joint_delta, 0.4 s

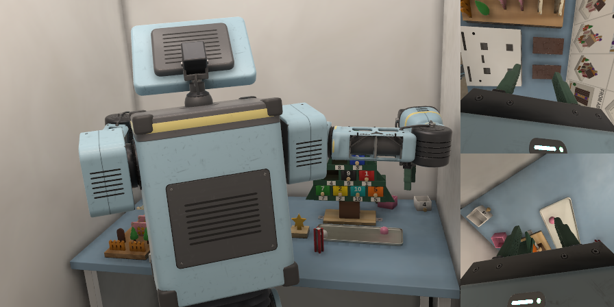R joints 104 123 -97 103 -93 89 -66, 131 -679 175, 0 0 -100, -73 69 0, 63. L joints 101 -5 -97 83 -98 97 -43, 420 -58 192, 20 24 -95, 76 -65 -1, 62. Torso joints 516. Base. Camera -1197 209 765, 93 -21 -28, -25 -97 -8

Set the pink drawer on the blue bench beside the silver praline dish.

R516383478330519486503500 L499500499499500499499500 B500500500
